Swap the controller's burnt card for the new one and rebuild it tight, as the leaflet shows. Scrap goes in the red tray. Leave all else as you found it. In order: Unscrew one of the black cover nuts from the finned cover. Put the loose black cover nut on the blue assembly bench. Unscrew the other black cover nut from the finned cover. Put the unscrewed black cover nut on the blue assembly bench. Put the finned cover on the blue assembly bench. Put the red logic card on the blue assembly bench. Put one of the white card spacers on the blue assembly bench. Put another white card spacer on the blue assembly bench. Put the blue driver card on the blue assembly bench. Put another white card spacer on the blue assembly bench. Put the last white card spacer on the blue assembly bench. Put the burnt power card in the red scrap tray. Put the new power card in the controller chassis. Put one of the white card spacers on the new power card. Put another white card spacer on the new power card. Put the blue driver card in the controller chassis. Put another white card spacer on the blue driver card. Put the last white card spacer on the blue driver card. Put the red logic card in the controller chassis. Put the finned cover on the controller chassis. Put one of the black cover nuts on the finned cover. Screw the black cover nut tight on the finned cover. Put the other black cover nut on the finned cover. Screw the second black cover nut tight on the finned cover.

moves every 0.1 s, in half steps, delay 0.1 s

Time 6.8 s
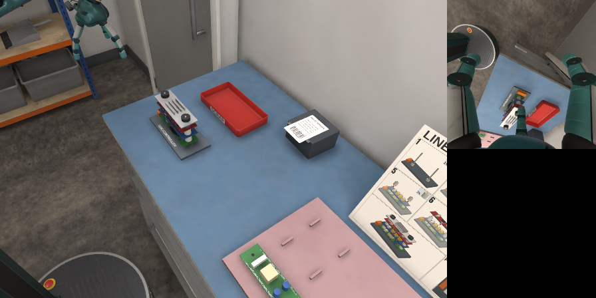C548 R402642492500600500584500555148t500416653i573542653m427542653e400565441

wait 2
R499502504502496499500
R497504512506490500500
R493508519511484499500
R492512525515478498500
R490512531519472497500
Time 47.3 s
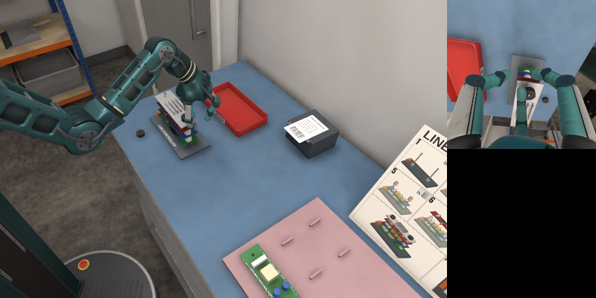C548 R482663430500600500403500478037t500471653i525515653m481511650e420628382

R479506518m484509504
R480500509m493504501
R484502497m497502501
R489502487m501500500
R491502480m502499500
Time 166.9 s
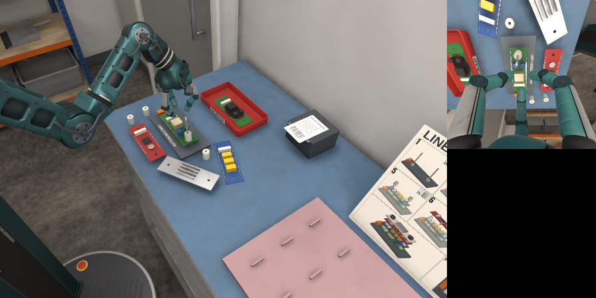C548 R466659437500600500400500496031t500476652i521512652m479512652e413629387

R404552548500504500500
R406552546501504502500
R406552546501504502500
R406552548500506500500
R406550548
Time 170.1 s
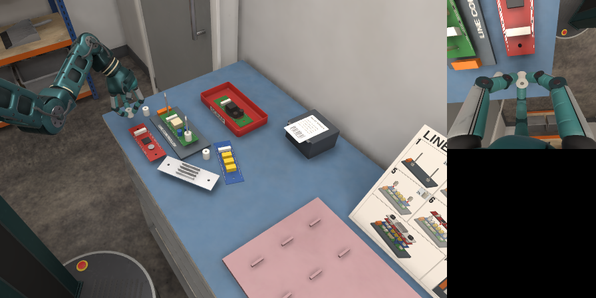C548 R423678460500600500400500503016t500484652i515509652m486508651e394628396

R575400503m511494494
R592418504
R601438507
R585464504500500500500
R559486502
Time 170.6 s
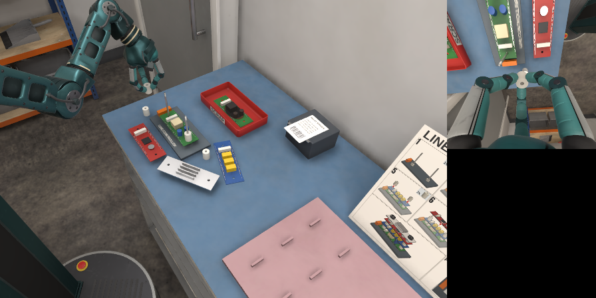C548 R444655461500600500400500503016t500484652i515509652m486508651e406620404

R534498501
R520498502
R508498499
hold
hold
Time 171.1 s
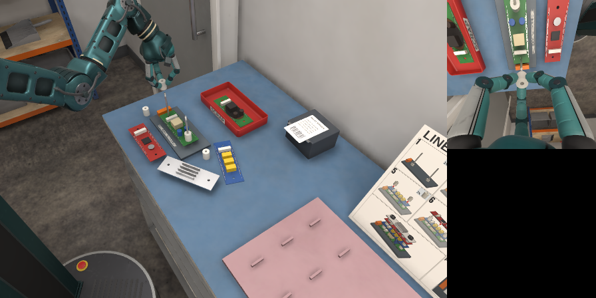C548 R454653461500600500400500503016t500484652i515509652m486508651e411617405

hold
R500500500
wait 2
R500502500
R501504502
R501508502
R501510502
R500512500
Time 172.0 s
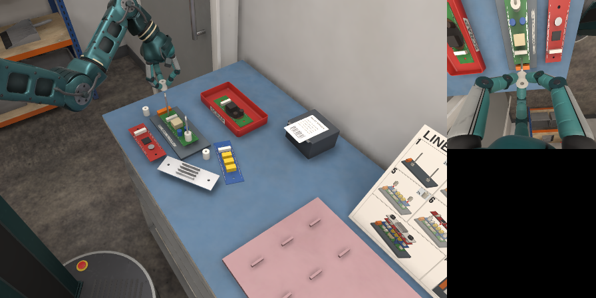C548 R454654462500600500400500503016t500484652i515509652m486508651e411617405

R499512498
R499510498
R500510500
R500510500
R500510500
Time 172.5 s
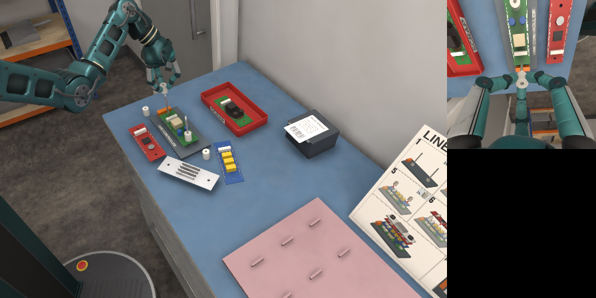C548 R454657462500600500400500503016t500484652i515509652m486508651e411618404

R500512500
R500512500
R500510500
R500510500i488491493m510494495
R500512500i488491493
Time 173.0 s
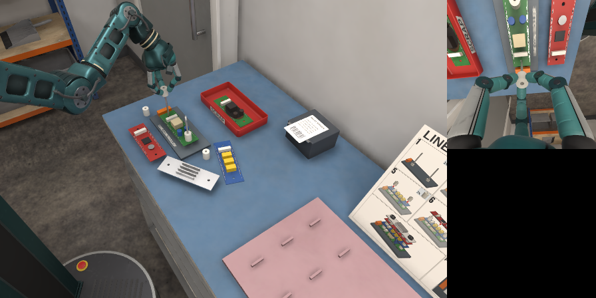C548 R454660462500600500400500503016t500484652i515509652m486508651e410618404

R500512500i488491493
R500508500i488491493
Ri488491493
R500500500i488491493
Ri488491493
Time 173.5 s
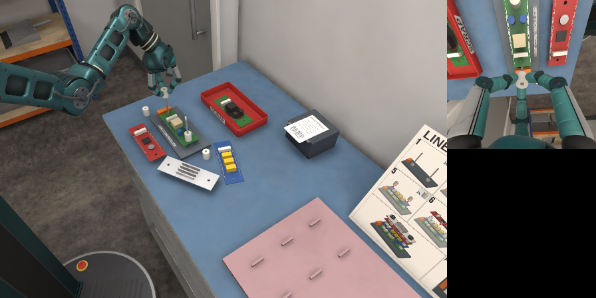C548 R454661462500600500400500503016t500485651i515508652m486508651e410619403

Ri488491493
Ri488491493
Ri488491493
Ri488491493
Ri488491493
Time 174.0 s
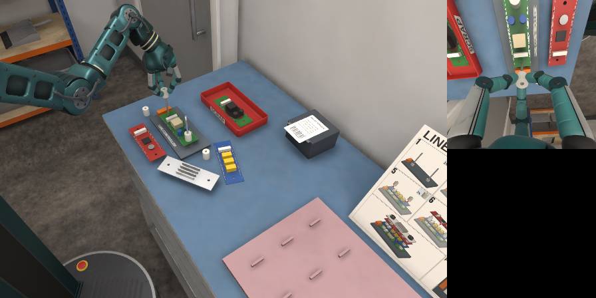C548 R454661462500600500400500503016t500485651i515508652m486508651e410619403

R502502499i488491493
Ri488491493
R503502501i488491493
Ri488491493
R501502504i488491493
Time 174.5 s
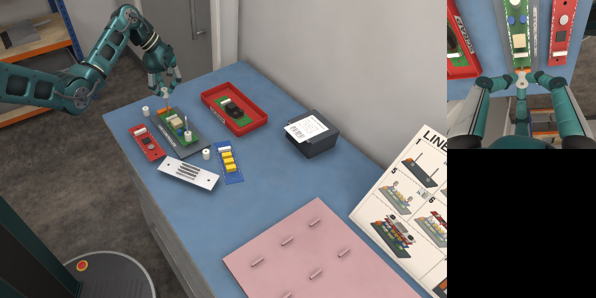C548 R454661462500600500400500503016t500485651i515508652m486508651e411618404

R499502504i488491493
R496502501i488491493
Ri488491493
R497500499i488491493
R499500496i488491493
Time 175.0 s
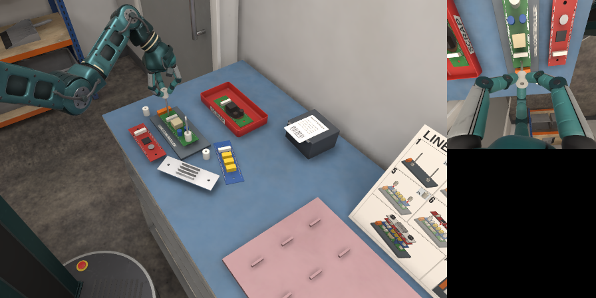C548 R454662462500600500400500503016t500484651i515508652m486508651e410619404

R503500497i488491493
R506500498i488491493
R505500503i488491493
R501502504i488491493
R499502503i488491493
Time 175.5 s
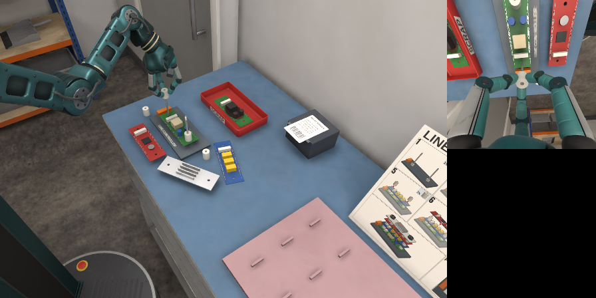C548 R454662462500600500400500503016t500485651i515508652m486508651e411619403

R498502501i488491493
R498502501i488491493
Ri488491493
Ri488491493
Ri488491493
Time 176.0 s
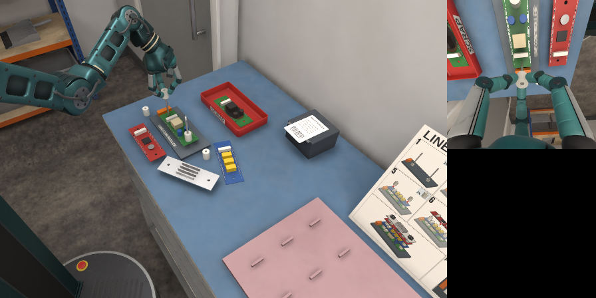C548 R454662462500600500400500503016t500485651i515508652m486508651e410619403

Ri488490493
Ri488490493
Ri488490493
Ri488490493
R500510500i488490493
R500528500i488490493
R500546500i488490493
R500558500i488490493
R500564500i488490493
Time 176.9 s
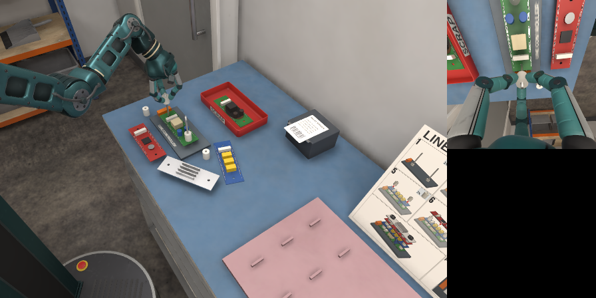C548 R454669462500600500400500503016t500485651i515508652m486508651e410619403

R500564500i488490493
R500552500i488490493
R500534500i488490493
R500518500i488490493
Ri488490493
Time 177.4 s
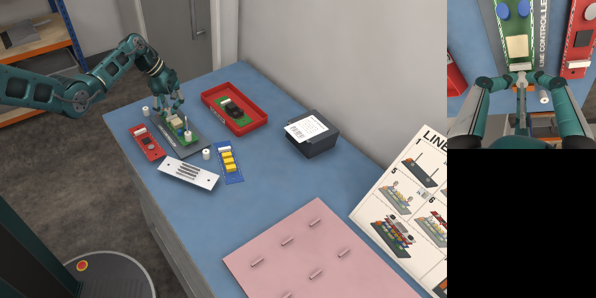C548 R454682462500600500400500503016t500485651i515508652m486508651e410620402

Ri488490493
Ri488490493
Ri488490493
Rt500505498i493494496m506497497
R500502500t500501500i499499500m501500500
Rt500499500i501500500m499500500
Rt500498500i501501500m499501500
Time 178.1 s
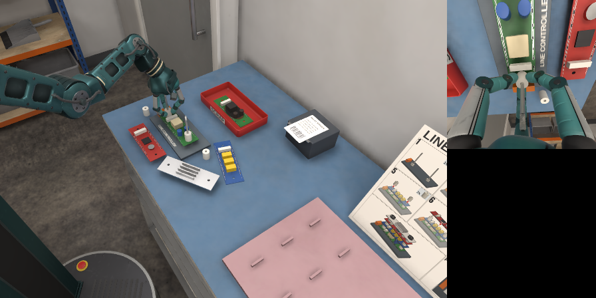C548 R454682462500600500400500503017t500484652i516509652m486508652e410620402

Rt500498500i501501500m498501500
Rt500497500i502501500m498501500
R500490500t500495500i504502500m496503500
R500472500t500495500
R500454500m496502500
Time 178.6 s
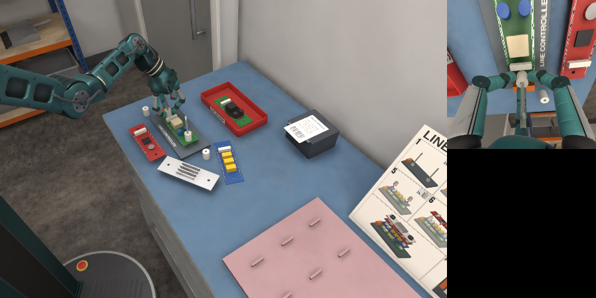C548 R454681462500600500400500503026t500479652i519511652m482510652e410620402

R499440498m498501501
R500432500t500499501
R500430500
R500434500
R500446500
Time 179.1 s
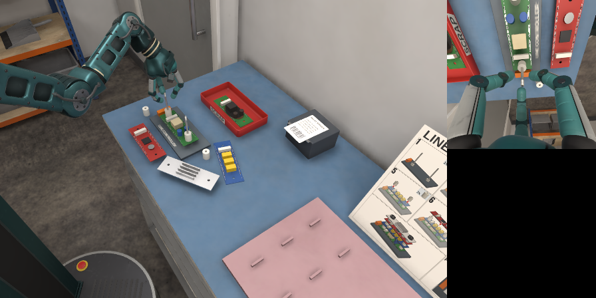C548 R454664462500600500400500503031t500476653i521512652m479512653e410619403

R500462500
Rm499500500
R500496500
hold
hold
R521496481500498500500t500495500i504502500m496502500
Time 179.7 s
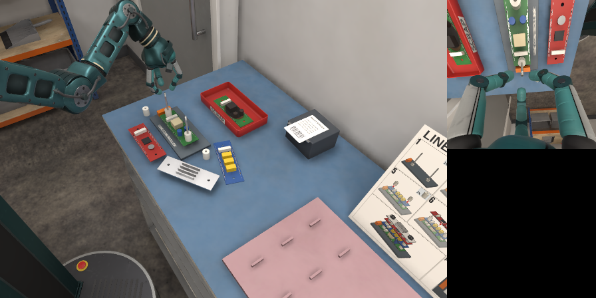C548 R454658462500600500400500503032t500476653i521512652m479512653e411618404

R543492457500494500500t500490500i509505500m492505500
R566492432500492500500t500489500i510506500m490506500
R585494418500490500500m493504500
R591498411500488500500
R590504409500486500500
